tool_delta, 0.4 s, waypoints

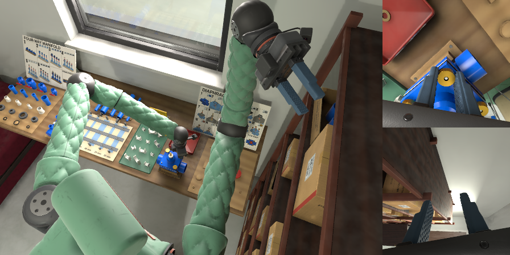R 216 391 314, 41 13 -90, 19 -98 -5, 40. L -49 1371 709, 0 100 0, 23 0 -97, 24. Base. Camera 1482, 1 84 55, 100 -1 0

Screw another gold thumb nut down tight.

R500500500 L500500499501500502515 B500500500
